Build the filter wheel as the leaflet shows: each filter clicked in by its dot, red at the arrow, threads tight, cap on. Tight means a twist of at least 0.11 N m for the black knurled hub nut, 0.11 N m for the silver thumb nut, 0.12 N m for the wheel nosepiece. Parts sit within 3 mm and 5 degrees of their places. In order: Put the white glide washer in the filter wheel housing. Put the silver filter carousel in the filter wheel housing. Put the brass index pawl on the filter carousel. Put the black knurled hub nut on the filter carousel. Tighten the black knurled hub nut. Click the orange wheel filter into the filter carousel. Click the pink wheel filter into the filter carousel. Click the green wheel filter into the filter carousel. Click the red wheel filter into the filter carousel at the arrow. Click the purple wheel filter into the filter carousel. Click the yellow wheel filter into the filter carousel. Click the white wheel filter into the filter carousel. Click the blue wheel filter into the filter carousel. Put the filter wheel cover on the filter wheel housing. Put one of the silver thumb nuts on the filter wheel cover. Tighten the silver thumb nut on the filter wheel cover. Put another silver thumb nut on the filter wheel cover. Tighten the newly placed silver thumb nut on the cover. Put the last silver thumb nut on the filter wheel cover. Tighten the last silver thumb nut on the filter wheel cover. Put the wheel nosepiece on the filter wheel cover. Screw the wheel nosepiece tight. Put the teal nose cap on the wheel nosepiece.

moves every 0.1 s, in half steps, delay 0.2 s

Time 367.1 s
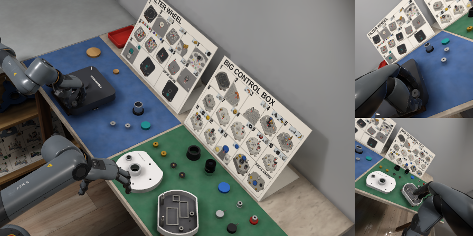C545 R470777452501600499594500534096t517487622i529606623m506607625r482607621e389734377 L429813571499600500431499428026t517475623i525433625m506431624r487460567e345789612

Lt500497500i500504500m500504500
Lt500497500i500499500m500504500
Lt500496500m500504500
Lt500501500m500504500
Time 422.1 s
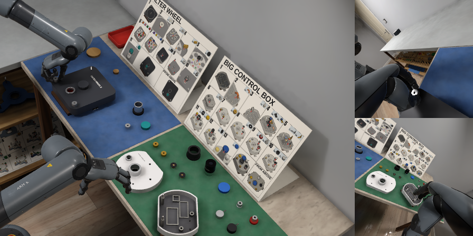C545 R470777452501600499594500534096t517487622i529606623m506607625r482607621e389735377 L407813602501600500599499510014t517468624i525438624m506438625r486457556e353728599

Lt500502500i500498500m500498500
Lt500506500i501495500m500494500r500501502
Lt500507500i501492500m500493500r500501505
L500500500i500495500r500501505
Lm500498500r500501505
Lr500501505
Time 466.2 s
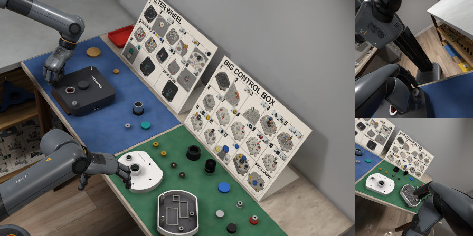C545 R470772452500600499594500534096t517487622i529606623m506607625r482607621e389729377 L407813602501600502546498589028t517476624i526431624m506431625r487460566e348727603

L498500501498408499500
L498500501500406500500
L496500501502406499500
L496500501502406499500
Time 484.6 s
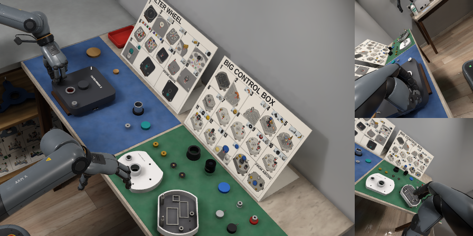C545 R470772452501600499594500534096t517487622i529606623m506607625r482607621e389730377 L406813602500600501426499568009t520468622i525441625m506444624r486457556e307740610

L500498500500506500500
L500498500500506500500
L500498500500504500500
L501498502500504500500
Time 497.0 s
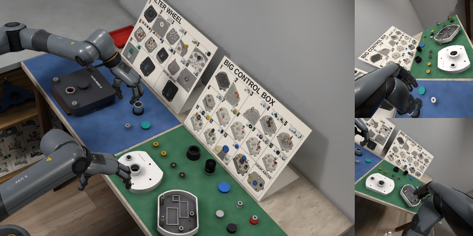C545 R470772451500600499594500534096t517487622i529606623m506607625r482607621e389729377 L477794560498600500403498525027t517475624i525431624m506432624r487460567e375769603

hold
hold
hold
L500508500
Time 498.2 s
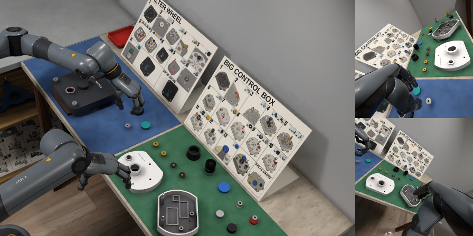C545 R470772452501600499594500534096t517487622i529606623m506607625r482607621e389730377 L478806558499600500403499525027t517475624i525431624m506432624r487460567e375775602

L502538499
L500530500
L500522500
L500518500
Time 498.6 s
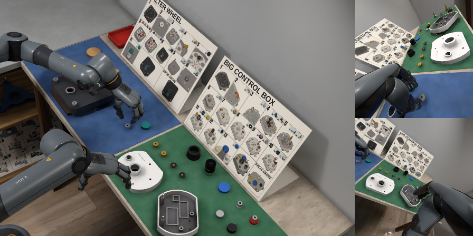C545 R470772452501600499594500534096t517487622i529606623m506607625r482607621e389730377 L478816558499600500403499525027t517475624i525431624m506432624r487460567e373780602

L500512500
hold
hold
hold
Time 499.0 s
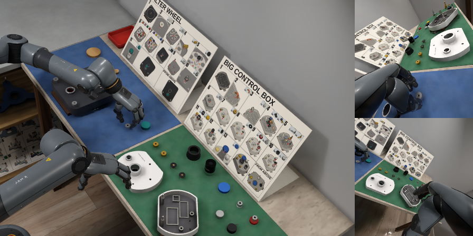C545 R470772452501600499594500534096t517487622i529606623m506607625r482607621e389730377 L478820558499600500403499526027t517475624i525431624m506432624r487460567e373782601

L498502501
L499506502
L499510502
L498514501
L498514499
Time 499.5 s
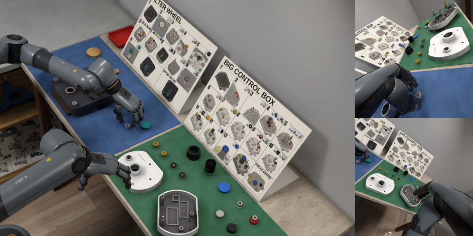C545 R470772452501600499594500534096t517487622i529606623m506607625r482607621e389730377 L478821558499600500403499525027t517475624i525431624m506432624r487460567e373782601

L498512501
L500510500
L500508500
hold
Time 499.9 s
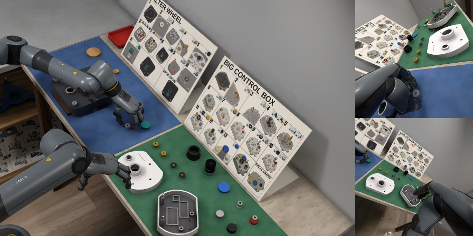C545 R470772452500600499594500534096t517487622i529606623m506607625r482607621e389730377 L477824558499600500403499525027t517475624i525431624m506432624r487460567e372783601

hold
Lt500497500i500502500m500502500
Lt500495500i500504500m500504500
Lt500495500i500504500m500504500
Lt500495500i500505500m500504500
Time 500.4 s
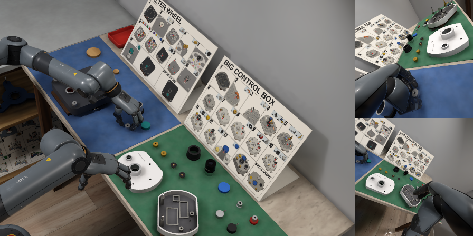C545 R470772452500600499594500534096t517487622i529606623m506607625r482607621e389730377 L478825558499600500403499525025t517474624i525432625m506433624r487460567e372784601

Lt500498499i500501500m500501500
Lt500494498i500503499m500503499r500500498
Lr500500497
Lt500498500i500502500m500501500r500500497
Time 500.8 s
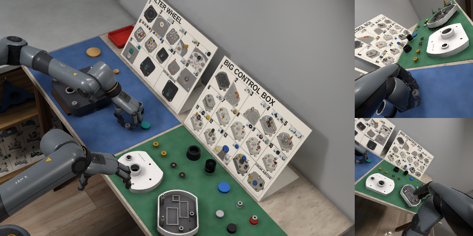C545 R470772452500600499594500534096t517487622i529606623m506607625r482607621e389730377 L478825558499600500403499525016t517469623i525436625m506437624r487460567e372784601

Lr500500497
hold
Lt501496499i500502499m500502499r500499498
Lr500499498
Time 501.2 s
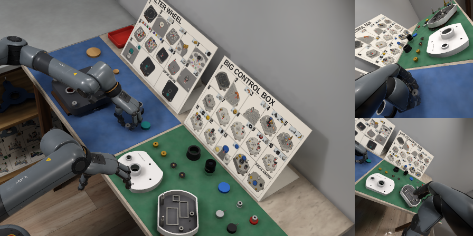C545 R470772452500600499594500534096t517487622i529606623m506607625r482607621e389730377 L478825558499600500403499525015t517468623i525437625m506437624r487460563e372784601

hold
Li500503500
Lm500501500
L500498500
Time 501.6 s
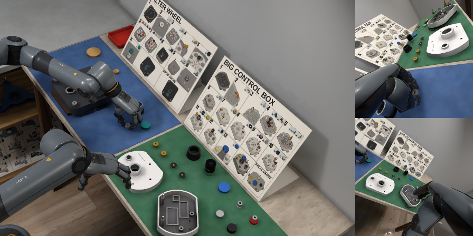C545 R470772452500600499594500534096t517487622i529606623m506607625r482607621e389730377 L478825558499600500403499525014t517468623i525437624m506438624r487459561e372784601

L502492499
L502486499m500502500r500500499e502486501
L500476500t500496499
L498464501i500503499
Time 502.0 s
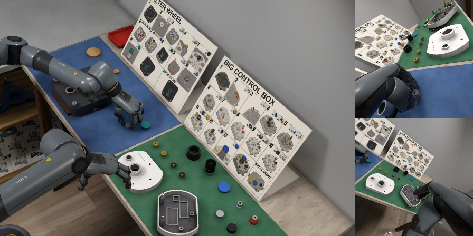C545 R470772452501600499594500534096t517487622i529606623m506607625r482607621e389730377 L478824558499600500403499525014t517468623i525437625m506438624r487459560e372783601

L498452501t500495499m500502499
L497446503
L488446516t501495499
L477450536
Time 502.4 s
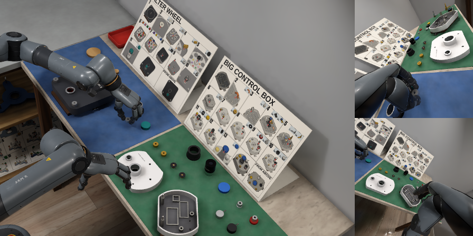C545 R470772452500600499594500534096t517487622i529606623m506607625r482607621e389729377 L478816558499600500403499525013t517468623i525438625m506438624r487459560e373779602

L468470555
L463490567
L461498567
L458500566
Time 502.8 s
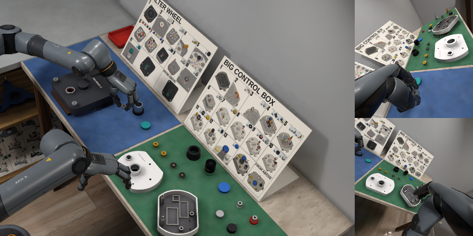C545 R470772451500600499594500534096t517487622i529606623m506607625r482607621e389729377 L472807567499600500403499526013t517468623i525437625m506438624r487459560e368775606

L456502566
L457500568
L457498570e446476521
L459498570
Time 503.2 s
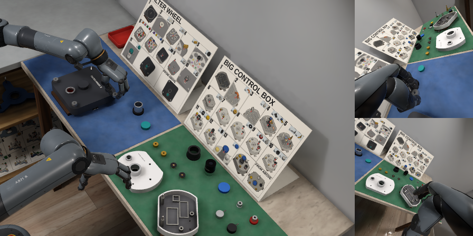C545 R470772452500600499594500534096t517487622i529606623m506607625r482607621e389729377 L463807582499600500403499525013t517468623i525437625m506438624r487459560e356773612

L461498569
L461498567
L458498566
L460498565
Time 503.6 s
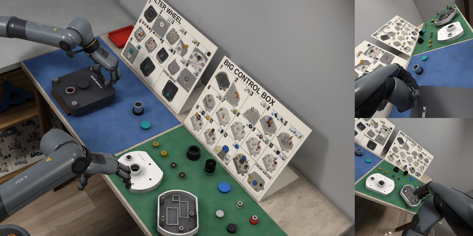C545 R470772452501600499594500534096t517487622i529606623m506607625r482607621e389730377 L454807597499600500403499526013t517468623i525437625m506438624r487459560e344769616

L465498560
L467500553
L468500548
L471500545
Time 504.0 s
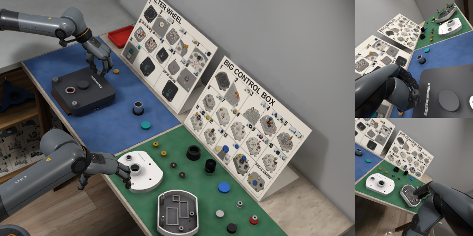C545 R470772452500600499594500534096t517487622i529606623m506607625r482607621e389730377 L446807610499600500403499526013t517468623i525437625m506438624r487459560e335764617

L474500541
L477502536
L481502528
L484502523e487486499
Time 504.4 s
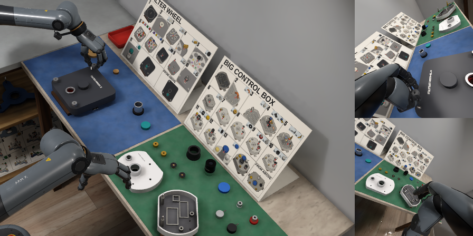C545 R470772452500600499594500534096t517487622i529606623m506607625r482607621e389730377 L439807620499600500403499525013t517468623i525438625m506438624r487459560e329761617

L490506517
L494512510
L499512502
L500508500
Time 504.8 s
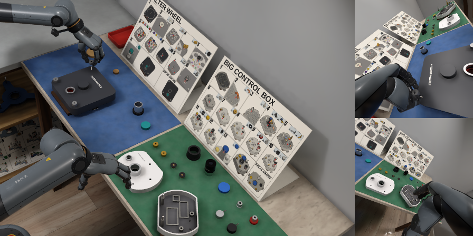C545 R470772452500600499594500534096t517487622i529606623m506607625r482607621e389729377 L437808624499600500403499525013t517468623i525438625m506438624r487459560e327759617

hold
hold
hold
L499500498
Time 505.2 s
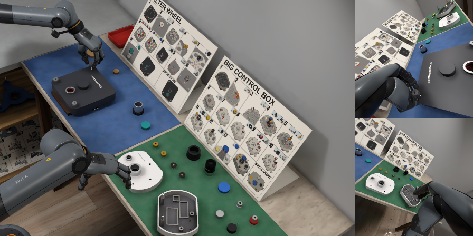C545 R470772452500600499594500534096t517487622i529606623m506607625r482607621e389730377 L436809624499600500403499525013t517468623i525438625m506438624r487459560e327760617

L499500496
L499500496
hold
hold
hold
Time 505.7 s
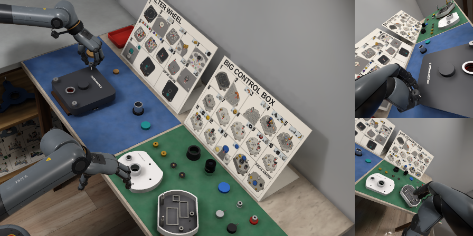C545 R470772452501600499594500534096t517487622i529606623m506607625r482607621e389730377 L436809624499600500403499526013t517468623i525438625m506438624r487459560e326760617

hold
L502500501
hold
L502502499
L499502498
L499502498
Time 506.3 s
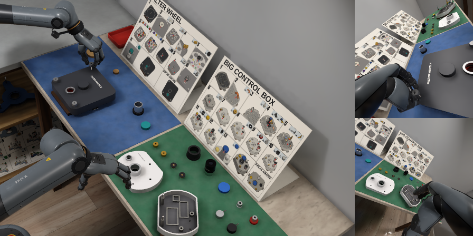C545 R470772452501600499594500534096t517487622i529606623m506607625r482607621e389730377 L437810624499600500403499525013t517468623i525438625m506438624r487459560e327760617

L500502500
L498504501
L498504501
L500506500
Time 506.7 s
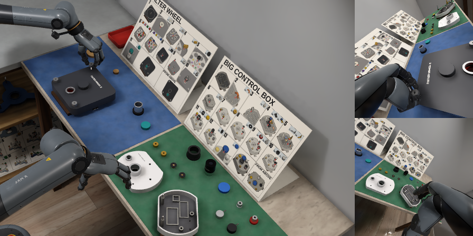C545 R470772452501600499594500534096t517487622i529606623m506607625r482607621e389730377 L437810624499600500403499525013t517468623i525438625m506438624r487459560e327760617

L501508502t501495499i500504499m500503499r500499499
L500500500
Lm500502499
L500498500i500503499r500500499
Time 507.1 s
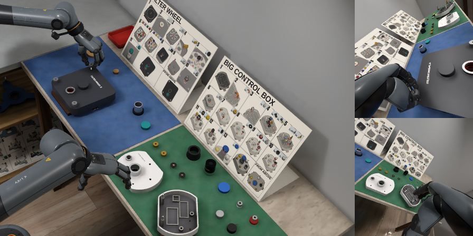C545 R470772451501600499594500534096t517487622i529606623m506607625r482607621e389730377 L437811624499600500403499526013t517467623i525438625m506439624r487458559e327760617

hold
L500498500
hold
hold
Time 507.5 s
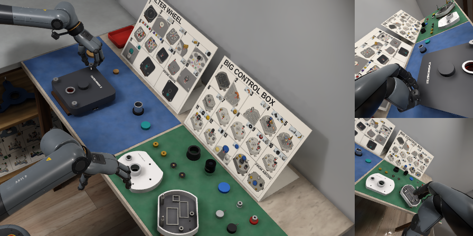C545 R470772452500600499594500534096t517487622i529606623m506607625r482607621e389730377 L436811624499600500403499525013t517468623i525438624m506439624r487458558e326760617

hold
L501500502
L499500502
L498502501
L500502500
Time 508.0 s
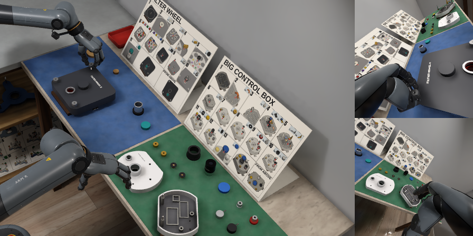C545 R470772452501600499594500534096t517487622i529606623m506607625r482607621e389730377 L437810624499600500403499525013t517468623i525438624m506439624r487458558e327760617

L501502502
L501502502
L500504500
hold
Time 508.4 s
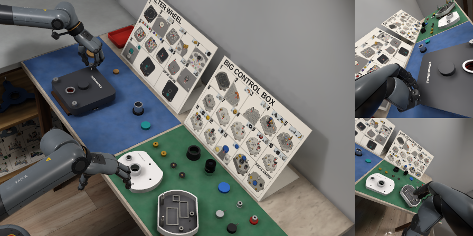C545 R470772452501600499594500534096t517487622i529606623m506607625r482607621e389730377 L437811624499600500403499525013t517468623i525438624m506439624r487458558e327761617

L500502500
L500502500
L500504500
hold
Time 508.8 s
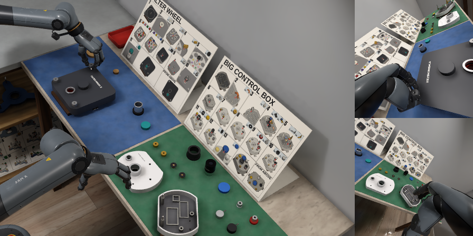C545 R470772452501600499594500534096t517487622i529606623m506607625r482607621e389730377 L437811624499600500403499525013t517468623i525438624m506439624r487458558e327761617

L500504500
hold
hold
Lt500494498
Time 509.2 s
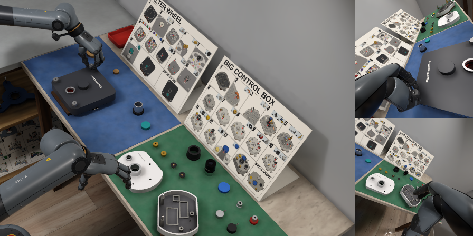C545 R470772452501600499594500534096t517487622i529606623m506607625r482607621e389730377 L437812624499600500403499525013t517468623i525438624m506439624r487458558e327761617

hold
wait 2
L502498499500510500500t500492498
L502498499500520500500t500490498i500504499m500503500
L502498499500532500500t500490497m500503499r500499499
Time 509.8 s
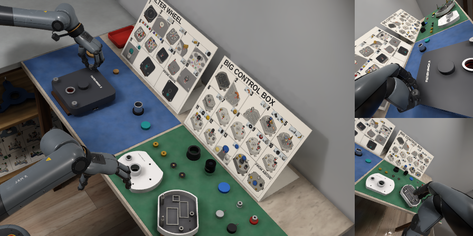C545 R470772452501600499594500534096t517487622i529606623m506607625r482607621e389730377 L436813624499600500404499526013t517468623i525438624m506439624r487458558e327761617

L502498499500544500500i500505499
L502498499500556500500
L504498499500566500500r500500499
L504498499500570500500
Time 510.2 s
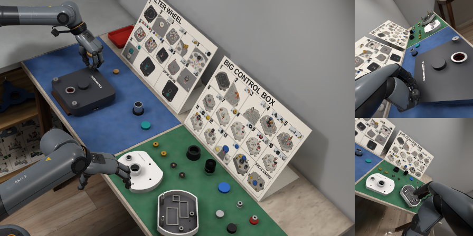C545 R470771452501600499594500534096t517487622i529606623m506607625r482607621e389730377 L436813624499600501414499551012t517467623i525438625m506439624r486457557e331765617

L504498499500570500500
L504498499500568500500
L502498499500570500500
L502498499500570500500
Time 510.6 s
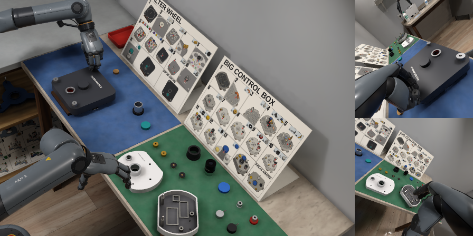C545 R470771452501600499594500534096t517487622i529606623m506607625r482607621e389730377 L437813625500600501450499587012t517467623i525438625m506439624r486457556e345770615

L502500499501570502500
L501500498502570501500e573474473
L501498498502568501500e565460473
L501498498501566502500e560454471
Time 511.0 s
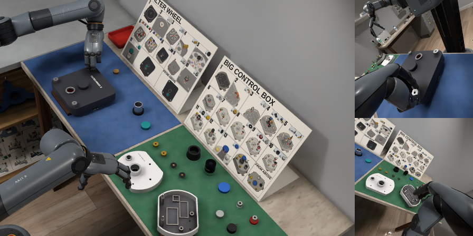C545 R470772452501600499594500534096t517487622i529606623m506607625r482607621e389730377 L437813625501600500499500600012t517467623i525438625m506439624r486457556e362770611

L503498497500562500500e555444472
Re501502502 L503498497500562500500e552438469
Re500500500 L501498498502564499500e550442463
L501496498502566501500e542454465
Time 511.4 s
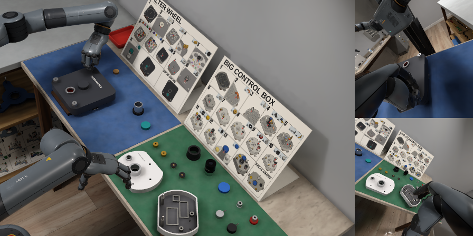C545 R470772452501600499594500534096t517487622i529606623m506607625r482607621e389729377 L438813625501600500545500589012t517467623i525438625m506440624r486457556e374760605

L501496498501568502500e531464469
L501496498500562500500e518476484
L501498498500554500500e503484495
L501498498502542499500
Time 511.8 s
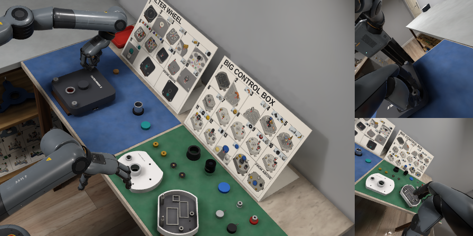C545 R470772452500600499594500534096t517487622i529606623m506607625r482607621e389729377 L438812624501600500582500557012t517467623i525438625m506439624r486457556e383750598

L501498498502530499500
L501498498500518500500
hold
hold
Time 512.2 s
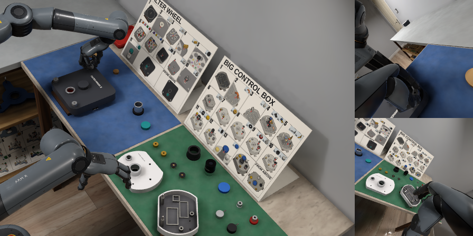C545 R470772452501600499594500534096t517487622i529606623m506607625r482607621e389729377 L438812624501600500595499532012t517467623i525437625m506439624r486457556e383748598

Lt500494499i500505499m500502500
Lt500498500i500501500m500501500
Lt500501500i500499500m500499500
Lt500501500i500499500
L500500500t500502500i500498500m500498500
Lt500503500i500498500m500497500
Lt500506500i501494499m500494500r500501502
Lt500506500i500495499r500501505
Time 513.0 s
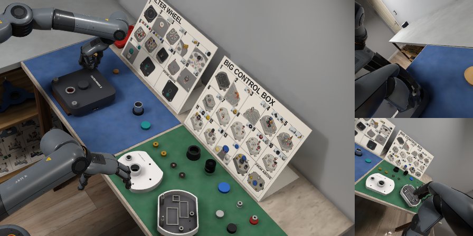C545 R470772452501600499594500534096t517487622i529606623m506607625r482607621e389729377 L438812624501600500595499531016t517468623i525435625m506438624r486457556e383748598

Li500497499m500496500r500501505
Lr500501505
L498500501500496500500t500501500i500501500r500501505
L498500501500486500500r500501504
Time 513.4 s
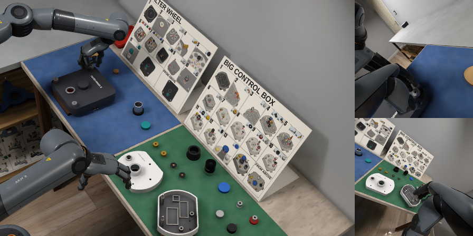C545 R470772451500600499594500534096t517487622i529606623m506607625r482607621e389729377 L438812624501600500595499531028t517475623i526430624m506432624r487458561e383748598

L498500501500472500500r500501503
L500500500500454500500
L501500502500436500500r500500501
L499500502500422500500e492502508
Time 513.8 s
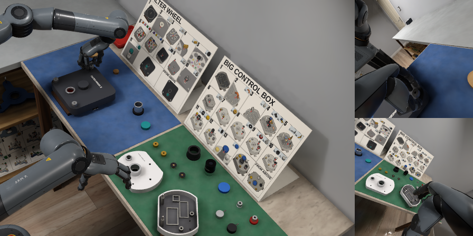C545 R470772451501600499594500534096t517487622i529606623m506607625r482607621e389729377 L438812624501600500591499541028t517475623i526431624m506431624r487460566e383748598

L497500503500410500500e471490523
L496498501500408500500e449486539
L496498501500406500500e428478547
L498496501499404498500e414470549
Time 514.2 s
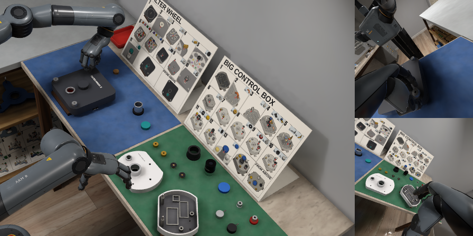C545 R470772452500600499594500534096t517487622i529606623m506607625r482607621e389729377 L438813625501600501554499584028t517475623i526431624m506431624r487460567e381749600

L498498499499404498500
L497498497499404498500
L498498499499406498500
L498498499499406498500
